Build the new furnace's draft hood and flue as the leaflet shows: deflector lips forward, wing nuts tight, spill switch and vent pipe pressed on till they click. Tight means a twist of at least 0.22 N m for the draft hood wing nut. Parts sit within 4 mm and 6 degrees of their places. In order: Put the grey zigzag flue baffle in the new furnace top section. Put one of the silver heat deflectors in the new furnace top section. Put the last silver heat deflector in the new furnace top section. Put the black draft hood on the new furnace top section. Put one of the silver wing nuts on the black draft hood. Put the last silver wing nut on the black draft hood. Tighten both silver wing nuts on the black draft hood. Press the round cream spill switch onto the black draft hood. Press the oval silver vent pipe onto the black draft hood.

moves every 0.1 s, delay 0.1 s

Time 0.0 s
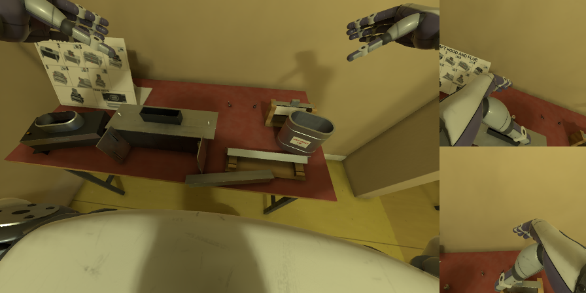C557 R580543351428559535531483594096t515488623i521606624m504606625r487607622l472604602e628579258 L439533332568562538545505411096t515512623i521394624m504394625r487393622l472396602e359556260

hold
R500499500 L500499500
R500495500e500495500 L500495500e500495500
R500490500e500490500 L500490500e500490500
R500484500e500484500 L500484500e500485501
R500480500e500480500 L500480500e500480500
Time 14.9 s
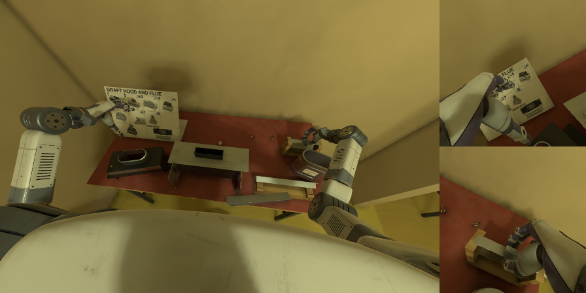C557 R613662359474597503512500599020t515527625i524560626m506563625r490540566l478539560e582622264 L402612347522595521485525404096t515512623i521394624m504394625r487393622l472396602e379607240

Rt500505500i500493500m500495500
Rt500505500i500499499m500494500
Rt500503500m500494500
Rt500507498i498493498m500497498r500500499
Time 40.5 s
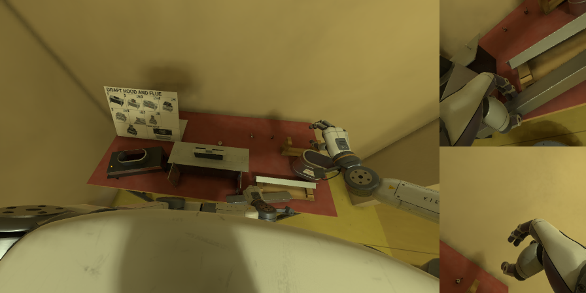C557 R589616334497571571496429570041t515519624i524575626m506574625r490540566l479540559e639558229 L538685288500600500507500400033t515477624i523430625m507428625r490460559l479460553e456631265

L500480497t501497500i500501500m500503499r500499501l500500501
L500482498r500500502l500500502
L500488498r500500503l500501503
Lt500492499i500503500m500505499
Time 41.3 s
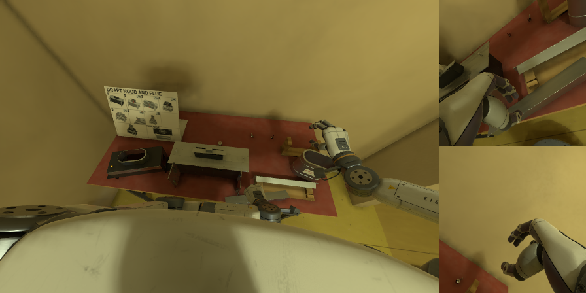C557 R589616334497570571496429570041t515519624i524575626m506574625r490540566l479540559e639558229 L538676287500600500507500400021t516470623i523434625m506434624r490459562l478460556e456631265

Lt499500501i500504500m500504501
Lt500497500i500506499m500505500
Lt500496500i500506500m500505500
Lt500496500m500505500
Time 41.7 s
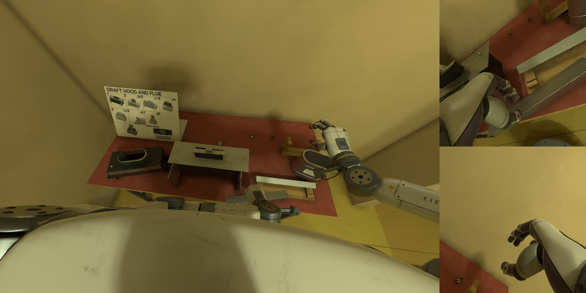C557 R589616334497570571496429570041t515519624i524575626m506574625r490540566l479540559e639558229 L538676287500600500507500400016t515469624i524438625m506438625r490460566l479461560e456631265

Lt500496500i500504500m500505500
Lt500496500i500506500m500506500
Lt500496500i500506500m500506500
Lt500496500i500506500m500505500
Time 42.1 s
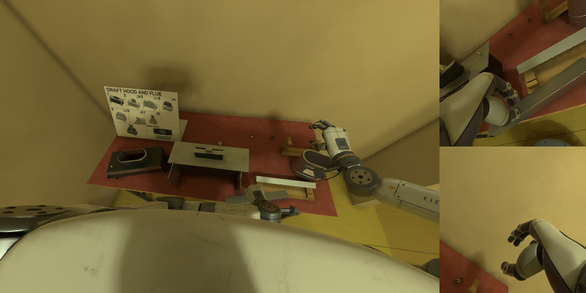C557 R589616334497570571496429570041t515519624i524575626m506574625r490540566l479540559e639558229 L538676287500600500507500400006t515464624i524444626m506444626r490460566l479461560e456631265

L500500499t500502500i500499500m500496500
L499500494501510500500t500515500i500482500m500481500
L499501487501522501500t500528500i500472500m500472500e482498514
L498501484501532502500i501473500e477496521
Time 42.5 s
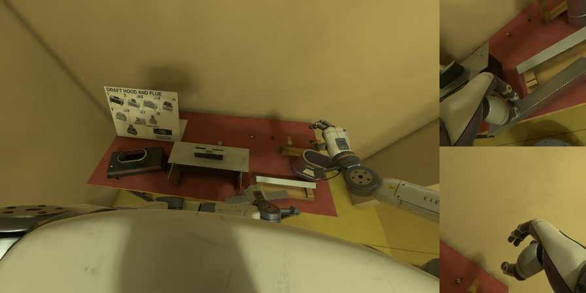C557 R589616334497570571496429570041t515519624i524575626m506574625r490540566l479540559e639558229 L538676286500600500504500400008t515466624i524444626m506442626r490460566l479461560e455631266

L499501484500534502500i500483499m500485500e477494522
L499501485500534502500t500506500e478493522
L499501486501533501500e480490524
L499501486501534501500
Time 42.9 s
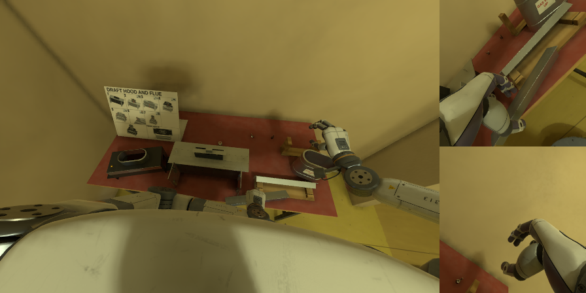C557 R589616334497570571496429570041t515519624i524575626m506574625r490540566l479540559e639558229 L538677280498600502461501408057t515489624i524417625m507418626r490460566l479461560e447629274

L500501487501534501500
L500502488501534501500
L500502489501534501500e490483529
L501502493501533501500e493479532
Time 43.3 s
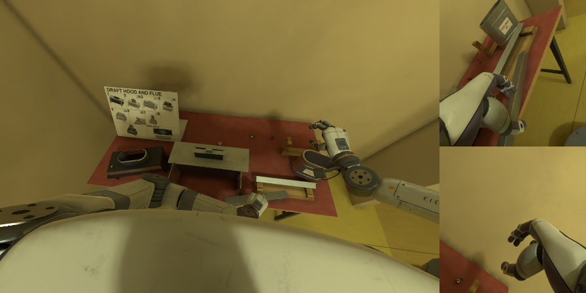C557 R589616334497570571496429570041t515519624i524575626m506574625r490540566l479540559e639558229 L537677275498600506421502439059t515490625i524416625m507417626r490460566l479461560e439623286

L502501496502533500500e497476534
L502502501502533500500e500473535
L502502505501534500500
L503502509501534500500
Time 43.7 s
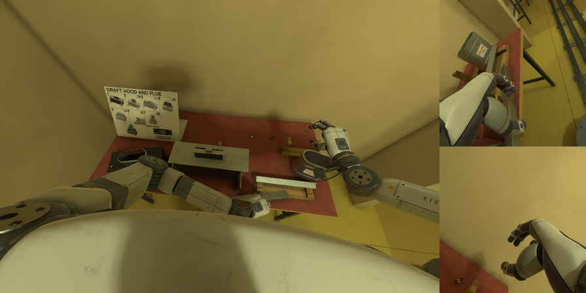C557 R589616334497571571496429570041t515519624i524575626m506574625r490540566l479540559e639558229 L538678273500600509402502480059t515491625i524416625m507417626r490460566l479461560e439612299

L503501510501534499500
L503501512501534499500
L502501512501534499500e526451533
L502500512501532499500e531452527
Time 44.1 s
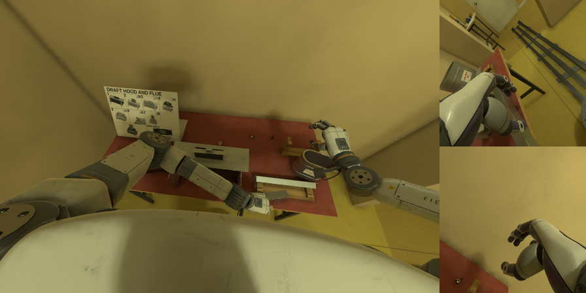C557 R589616334497570571496429570041t515519624i524575626m506574625r490540566l479540559e639558229 L539678276505599510402503519059t515491625i524416625m507417626r490460566l479461560e443601310

L502500510500529499500e539450522
L503500509500525499500e550445517
L502500507500517500500e550450509
L502500508501510500500e540461503
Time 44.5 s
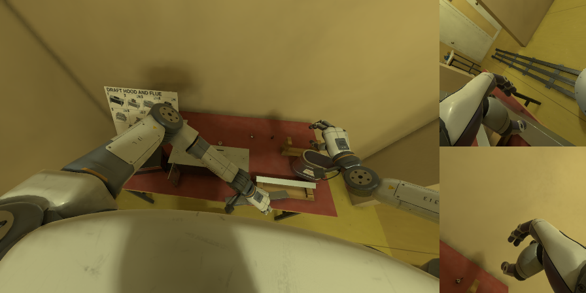C557 R589616334497571571496429570041t515519624i524575626m506574625r490540566l479540559e639558229 L540679280511599508419504559059t515490625i524416625m507417626r490460566l479461560e462577320

L502501507502506500500e512490500
L501501505501506500500e486515499
L499500501499508500500
L498499501499509500500
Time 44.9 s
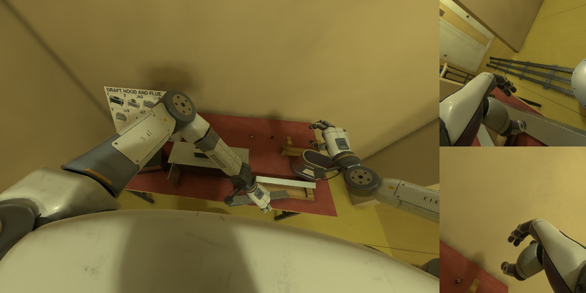C557 R589616334497570571496429570041t515519624i524575626m506574625r490540566l479540559e638558229 L540679283511599509424503565059t515490625i524416625m507417626r490460566l479461560e463575320

L500499502500508499500
L501500502500508499500
L501501504500510500500e488519494
L501501508501518500500
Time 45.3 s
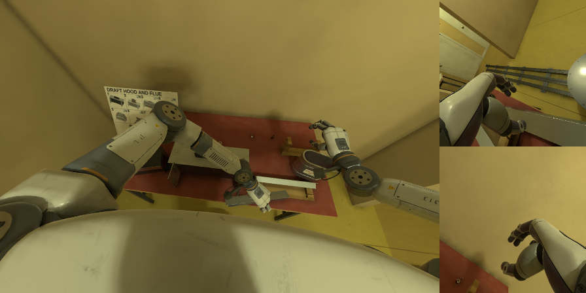C557 R589616334497570571496429570041t515519624i524575626m506574625r490540566l479540559e639558229 L540679283513599507432504573059t515490625i524416625m507417626r490460566l479461560e457583318

L501501513501527499500
L502500516500532498500
L503500517499531498500
L503500511500521498500
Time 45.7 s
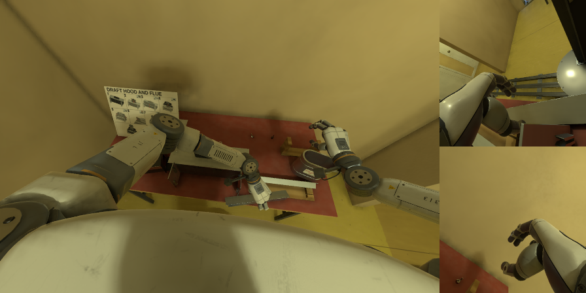C557 R589616334497571571496429570041t515519624i524575626m506574625r490540566l479540559e639558229 L541679288516599503458504591059t515490625i524416625m507417626r490460566l479461560e456591315

L501500505500509499500
L500500500
hold
hold
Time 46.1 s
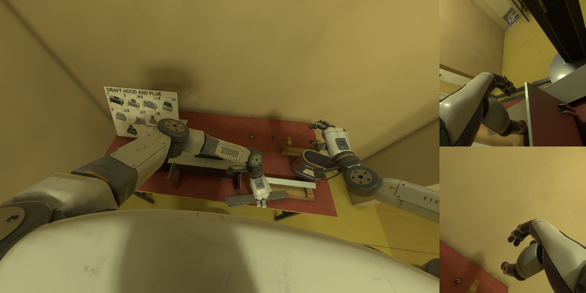C557 R589616334497570571496429570041t515519624i524575626m506574625r490540566l479540559e639558229 L541679290518598499475505597059t515490625i524416625m507417626r490460566l479461560e459593313

hold
L500501500
L500509501501500500500e500510494
L500517501e500519488
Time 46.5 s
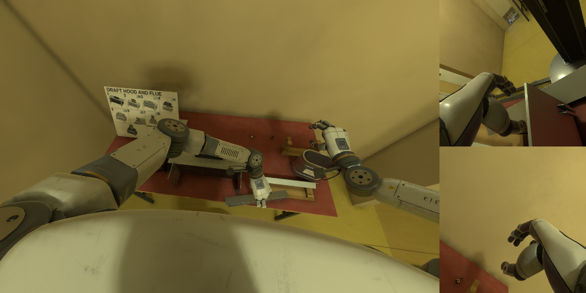C557 R589616334497570571496429570041t515519624i524575626m506574625r490540566l479540559e639558229 L541679290518598500475505597059t515490625i524416625m507417626r490460566l479461560e459593313

L500523501e502524483
L500524501e503523482
L500521500e503519484
L501516499e503514488
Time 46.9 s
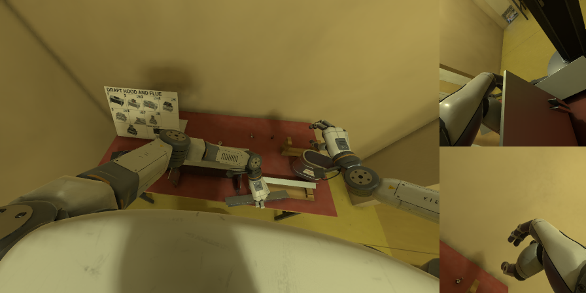C557 R589616334497570571496429570041t515519624i524575626m506574625r490540566l479540559e639558229 L542687291518598500475504597059t515490625i524416625m507417626r490460566l479461560e460601307

L501509500e502508493
hold
L499501500
hold
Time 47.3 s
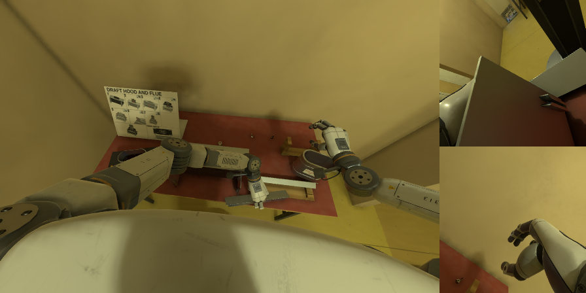C557 R589616334497570571496429570041t515519624i524575626m506574625r490540566l479540559e639558229 L542691291518598501475504597059t515490625i524416625m507417626r490460566l479461560e461605304

hold
Lt500494500i500505500m500506500
hold
Li500505500m500506499
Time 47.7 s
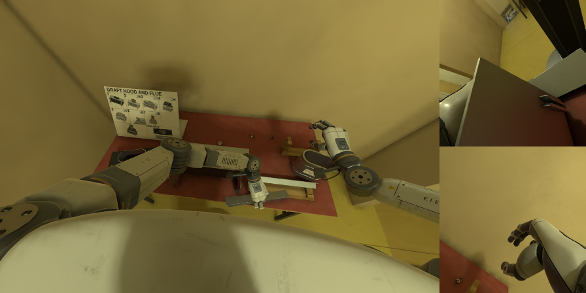C557 R589616334497570571496429570041t515519624i524575626m506574625r490540566l479540559e639558229 L542691291518598501475504597053t514488625i524420625m506421626r490460566l479461560e461605304

Lt501495500i500505500m500506499
Li500505500m500501500
Lt501496500i500505500
Lt501495500i500505500
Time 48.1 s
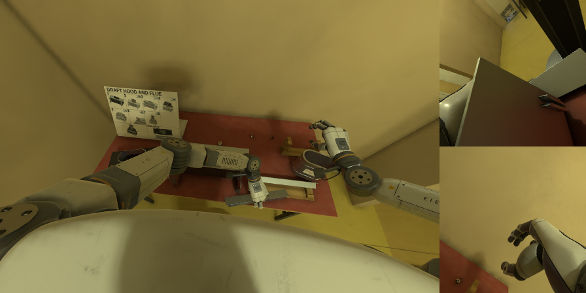C557 R589616334497570571496429570041t515519624i524575626m506574625r490540566l479540559e639558229 L542691291518598501475504597047t514486625i524425625m507424625r490460566l479461560e461605304

Lt501495500i500505500
Lt501495500i499500500
L500501500t501495500i500499500
Lt501499500
Lt501487498i499509499m500507498r500500499l500499499
Lt502474494i498515497m499513496r500500497l500500497
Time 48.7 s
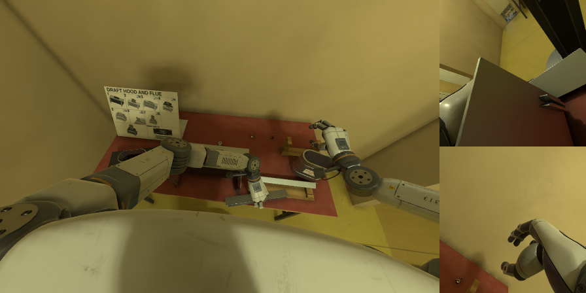C557 R589616334497570571496429570041t515519624i524575626m506574625r490540566l479540559e639558229 L542691291518598501475504597042t515482625i524426626m507424625r490460566l479461560e461605304

Lt504464488i498520495m499518494l501500497
Lm499515495r500500497l501500497
L500501500500500500500t505465489i498520495m500517495r500500497l501499497
Lt501488496i499512497m500512497
L500499502t501492498i499513497m500512497r500500497l500500498
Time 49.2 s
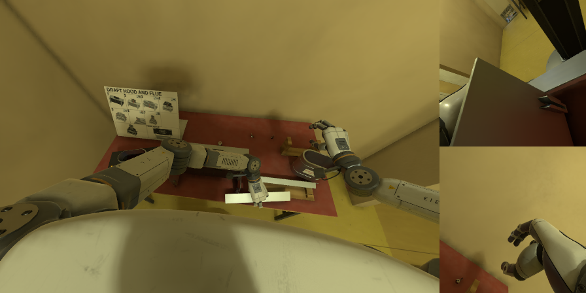C557 R589616334497570571496429570041t515519624i524575626m506574625r490540566l479540559e639558229 L542691290518598501475504597000t517454616i523440623m506436622r491460562l479461556e461605304

Lt501491497i498514496m499513496r499500497l500500498
L500498502t502488496i497516495m499513495l500500498
L500493500t502487495r500499498l500499498e496501500
L500487499e492501501
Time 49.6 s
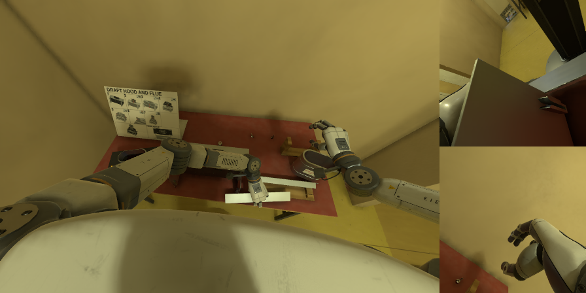C557 R589616334497570571496429570041t515519624i524575626m506574625r490540566l479540559e639558229 L541691290518598501475504597000t516454618i523440624m506439624r490460558l479460553e460605304

L500482497e490499504
L499479496t502493498i499513495m500508496r499499499l500499499
L500477496t502492498
L500477496t502489496i498515495m499510495r499499499
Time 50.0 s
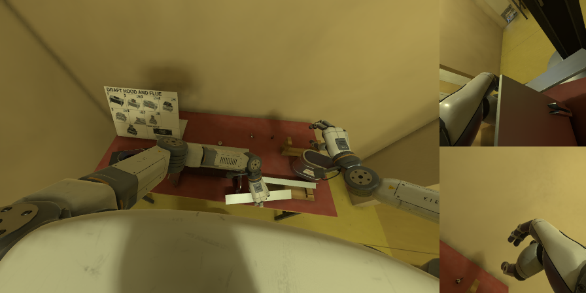C557 R589616334497571571496429570041t515519624i524575626m506574625r490540566l479540559e639558229 L541685289518598501475504597000t516455618i523441624m506440624r490459557l479459552e457604305

L500478497t503485494i498516494m499511494r500499499l500499499
L499480497
L500487498t503486494r500499499
Lm499512494
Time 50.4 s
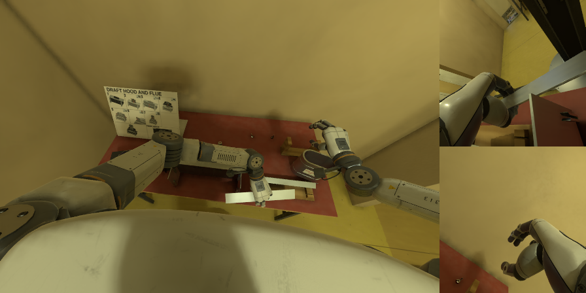C557 R589616334497570571496429570041t515519624i524575626m506574625r490540566l479540559e639558229 L541676288518598501475504597000t516455619i525441624m507439624r490458556l478458551e454601309

L500499500
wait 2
Ri500501500
Rt500493502i500509502m500505501r500499505l500499501
Rt500482501i499517501m499515501r499501525l501497513
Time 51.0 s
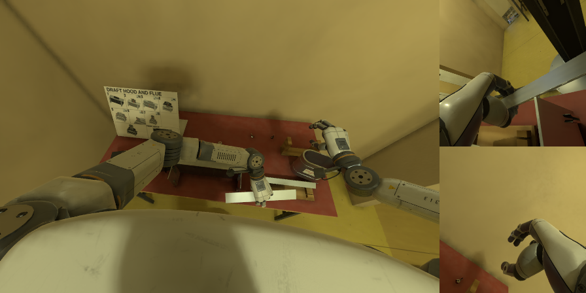C557 R589616334497570571496429570041t515519624i524575626m506574625r490540566l479540559e639558229 L541675288518598501475504597000t516455619i525441624m506439624r490457555l478458551e454601309

Rt500474499i498525499m498524501r497526550l499508537
Rt500476497i498522497m498524500r496554550l495541547
Rm499518498r498564529l491566528
Rr500537508l491556506 Lt504487494i496517493m499512493
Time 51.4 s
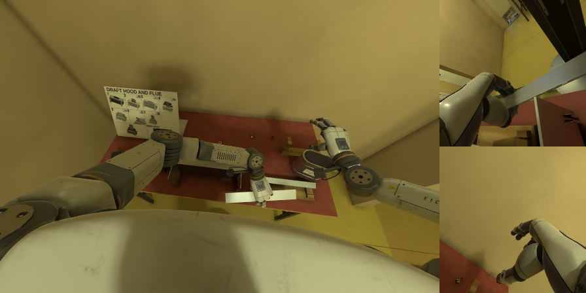C557 R589616334497570571496429570095t515491624i522603625m504600627r487575622l476560606e639558229 L541675288518598501475504597000t516455619i525441624m506439624r490457555l478458551e454601309

Rr501518498l498527495
Rr500508498l501509496
Rt500511501i499484501m500487500r500493498l502494503 L500492499
Rl501492504 L499478497499499500500
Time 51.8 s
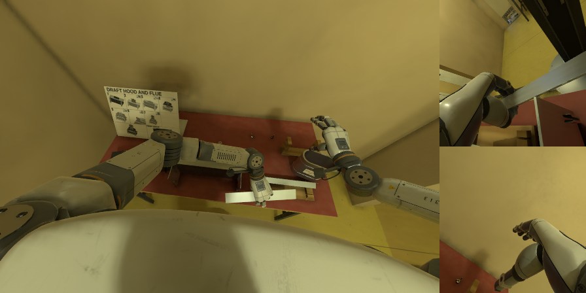C557 R589616334497570571496429570096t515488623i522605624m504606625r487604622l472602603e639558229 L541675288518598501475504597000t516455618i525442624m506440624r490457555l478458551e454601309

Rt500515501i500487500m500487500r500489500l500491504 L493462498496497500500e484484513
Rt500512500i500489500m500488500r500488500l500490503 L484452502491494499500e472483514
Rt500513500i500488500m500488500r500487500l500490502 L478448507486491499500t505487495e462486511
Rt500513500i500488500m500488500r500488500l500484501 L475450508483489498500e458492506
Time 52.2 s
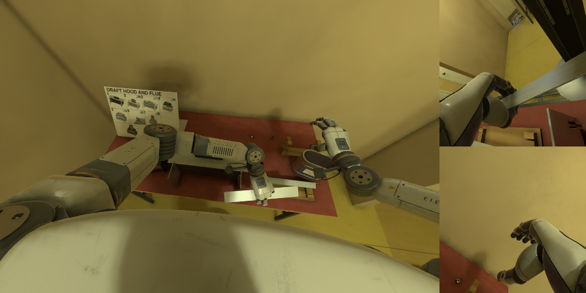C557 R589616334497570571496429570071t515503624i521587625m504590625r487591622l472592608e639558229 L539663287518598496471509595000t516455618i525442624m506440624r490457555l478458551e448596313

Rt500512500i500494500m500488500r500488500 L476454508482489497500e458495502
Rt500509500i500495500m500495500r500495500l500495500 L476456508483488496500e458497498
R494499495503498500500t500502500m500495500r500495500l500498500 L477458508483488496500e458498494
R483499486508495500500t500502500 L477459507483488495500e459499491
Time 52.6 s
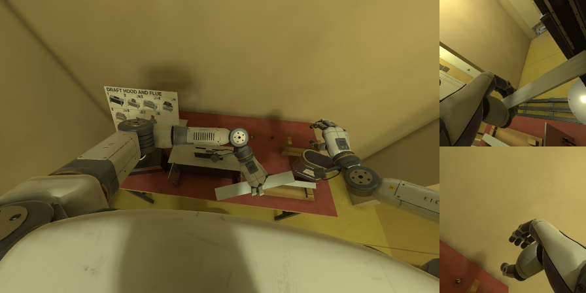C557 R589616334497571571496429570043t515518624i521576625m504576625r488576622l472577609e639558229 L529644290524595478458531586000t517455618i525442624m506440624r490457555l478458551e432593314

R471499477514492500500t500507499i500495499m500497500 L477460506483488494500e460499489
R463499471520488500500t500502500i500499500 L476458506484487493500
R459500468525485501500t501509498i500495499m500497499 L476458507485488493500
R459500468527483502500t500498500i500502500m499500500 L476458507486489493500
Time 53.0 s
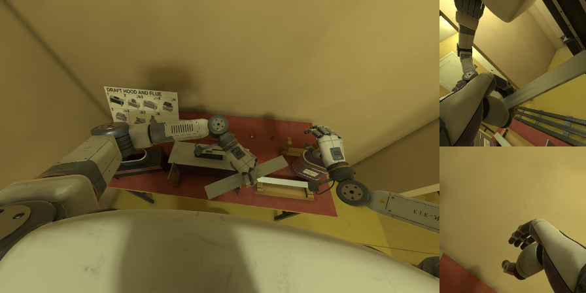C557 R579615326490558581490419557035t515523624i521571625m504573625r488574622l472576609e639560230 L521628292536586463448551568000t517455618i525442624m506440624r490457555l478458551e415593310

R461501470528482504500 L478460506488490493500
R464501472527481505500m500501501 L481465505491492495500e471493488
R464501473527481506500 L486475503494495496500e480492493
R465501474526481508500 L493487502e491495497
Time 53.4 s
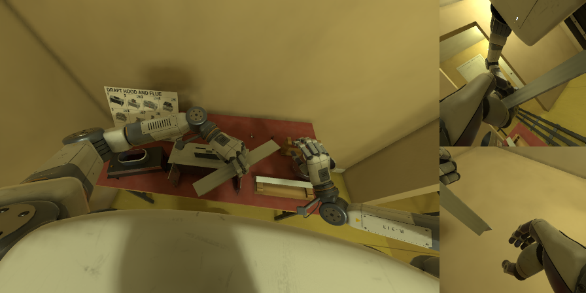C557 R563613315468525591485403521037t515521624i521573625m504573625r488574622l472576609e636570237 L513612294549575456445566552000t517455618i525442624m506440624r490457555l478458551e402592304

R465501475526481510500
R464501475525481511500e477536535
R462501475524482511500 Lt505487496i496517493m499513493
R461500475522482511500 L500500500
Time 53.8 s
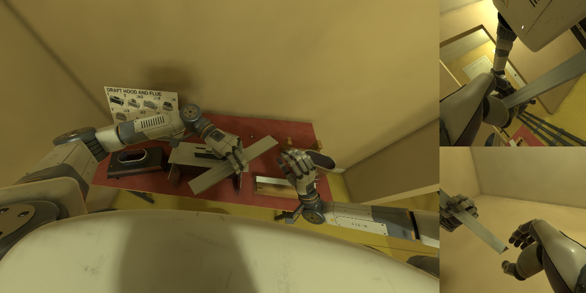C557 R549612304445489583496401484037t515521624i521573625m504573626r488574622l472576609e629584248 L511609294551573455445568549000t517455618i525442624m506440624r490457555l478458551e399591303

R463500477518485510500
R468499479514488508500
R478499485509492505500
R489499493
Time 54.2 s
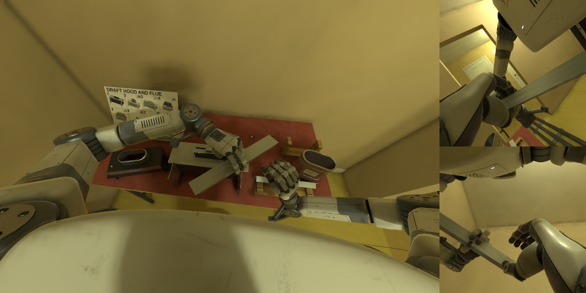C557 R534611294433462564515409461037t515521624i521573625m504573626r488574622l472576609e619595258 L511609294551573455446568549000t516456619i525442624m505440624r490457555l478458551e400591303

hold
Lt506487495i495517493m500513492
R500500500
R499500501
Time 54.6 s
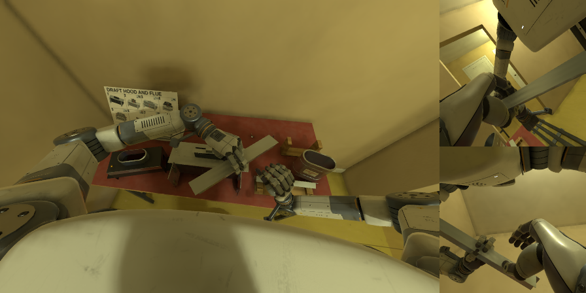C557 R531610292432458560518411459037t515521624i521573625m504573626r488574622l472576609e617597260 L511609294551573455446568549000t516456619i525442624m506440624r490457555l478458551e399591303

R492498508498499500500
R485495516496498500500
R480493522
R479493523
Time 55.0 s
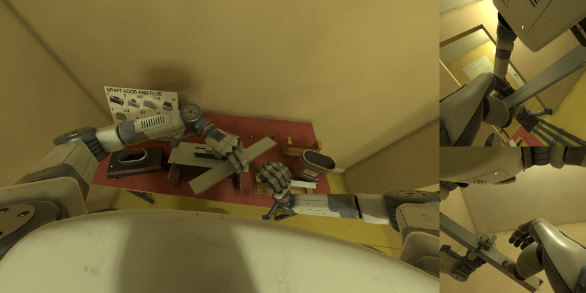C557 R529610295431460560519410461037t515521624i521573625m504573626r488574622l472576609e616598262 L511609294551573455446568549000t517456619i523442624m506440624r490457555l478458551e399591303

R482495519
R487497514
R493500508
hold
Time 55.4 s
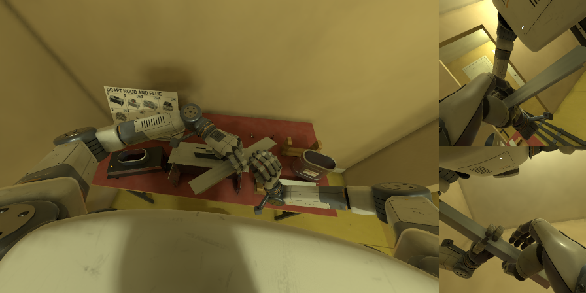C557 R522608302431461560519409462037t515521624i521573625m504573626r488574622l472576609e612599266 L511609294551573455446568549000t517456619i523442624m506440624r490457555l478458551e400591303

hold
hold
R500499500t500504501i500496501m500495500r500495500l500495500
R499497501
R498496502t500504500i500496500m500494500r500495500l500495500
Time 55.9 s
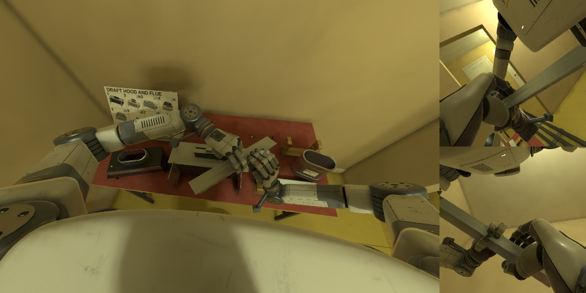C557 R521608303431461560519409462034t515522624i521572626m504571626r488572622l472573609e611599267 L511609294551573455446568549000t517456619i523442624m506440624r490457555l478458551e400591303

R498497502t500506500i500493500m500494500r500495500l500495500
R498498502m500494500r500495500l500495500
R499498502t500505500i500494500m500494500r500495500l501495500
R499498501t500505500i500493500m500494500r500495500l501495500
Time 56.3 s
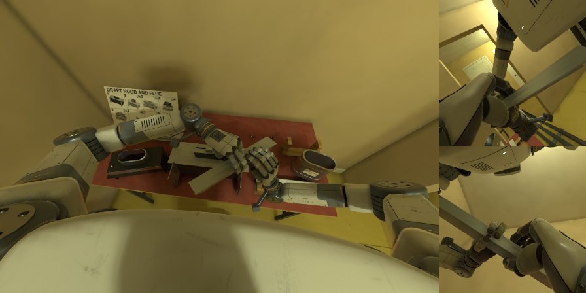C557 R520607304431461560519409462021t515528625i521564626m504563626r488565622l472567609e611599267 L511609294551573455446568549000t517456619i523442624m506440624r490457555l478458551e400591303

Rt500505500i500494500m500494500r500495500l500495500
Rt500505500i500494500m500494500r500495500l500495500
Rt500505500i500493500m500494500r500495500l500495500 Lt504488496i497517494
Rt500505500i500496500m500494500r500495500l500495500
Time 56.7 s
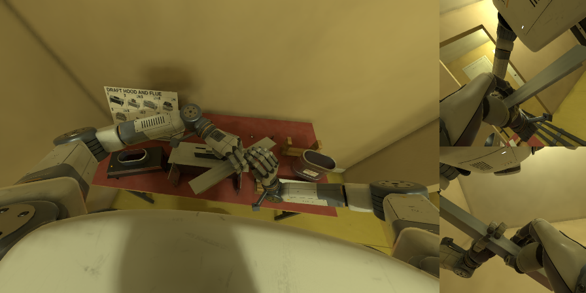C557 R520606304431461560519409462008t515534625i521558626m504556626r488559622l472561609e611599268 L511609294551573455446568549000t517456619i523442624m506441624r490457555l478458551e400591303

Rt500508498i500494498m500498499r500492500l500492500
Rt502523491i499486494m500496497r500493500
Rt504536482i499478490m500493495
Rt505536480i498477489m500493495
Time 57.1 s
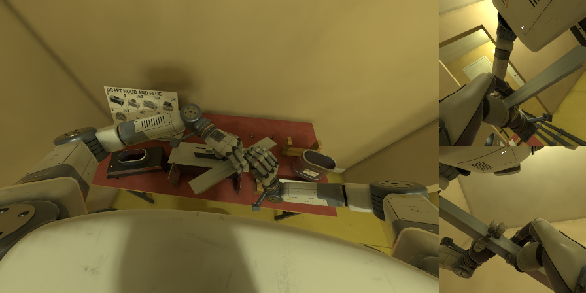C557 R520606304431461560519409462000t516540623i519556625m504551624r487551622l472553609e611599268 L511609294551573455446568549000t517456619i521441625m506440624r490457555l478458551e400591303

Ri500477489m501492495r500499500l500498500
Rt504531483m501491495r500499500 L499500501500499500500
Rl501497499 Lt503494498i500509497m499507496
Lt500499500i500500501m500501500
Lt500502500i499498500m500498500
